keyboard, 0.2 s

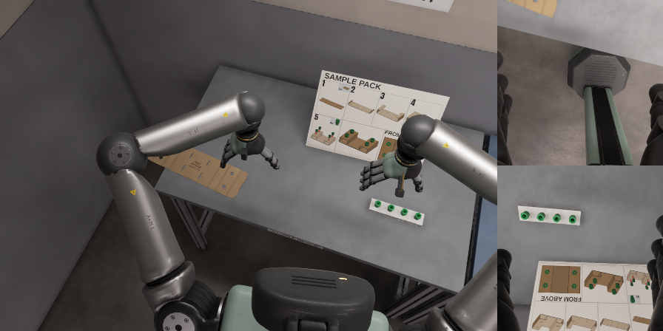R 337 1025 489, -1 100 0, -98 -1 20, 126, tips 0 -75 145, 23 74 147, 0 74 147, -23 74 147. L -51 1015 565, -1 100 0, 98 1 -20, 126, tips 0 76 145, 23 -74 147, 0 -74 147, -23 -74 147. Base. Camera 1348, -5 88 48, 100 5 0

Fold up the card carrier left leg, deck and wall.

R> a2 w1 L> a2 f1 w1 B 12 29 0.5
